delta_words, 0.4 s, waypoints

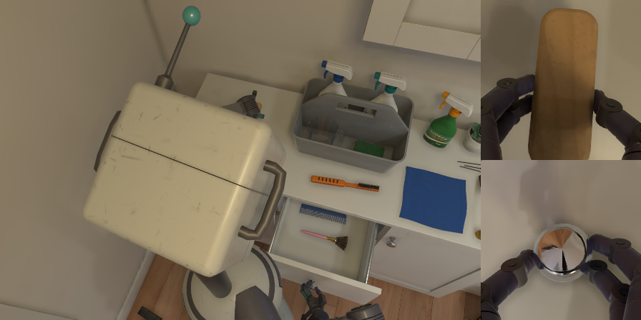R 136 1310 218, -5 59 81, -83 -47 29, 26, tips 0 -20 95, 8 23 96, -8 11 98. L -39 1100 768, 5 88 47, 94 11 -32, 30, tips 0 22 95, 8 -19 96, -8 -19 97. Camera 1973, -7 88 47, 100 7 0

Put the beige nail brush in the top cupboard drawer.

R left 1 down 1 near 1 tipaway 0 open 26t500486500i500512500m500520498 L right 34 down 8 near 97 tipnear 2 cw 7 tipleft 5 close 15t500470484i500526489m500526489
